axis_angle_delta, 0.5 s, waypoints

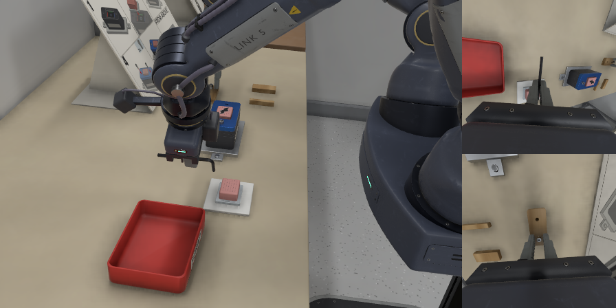R 520 -297 28, 0 1 -100, 100 -1 0, 17. L 490 130 88, 1 -42 -91, 0 -91 42, 4. Base. Camera 376 770 521, 6 -84 -54, -99 -12 6

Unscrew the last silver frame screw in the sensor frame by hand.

right position: -0.2 0.6 3.4; rotation: -0.01 0.02 -1.00 13.2
left position: 0.0 0.0 0.0; gripper: 0.0
base: 0.0 0.0 0.0
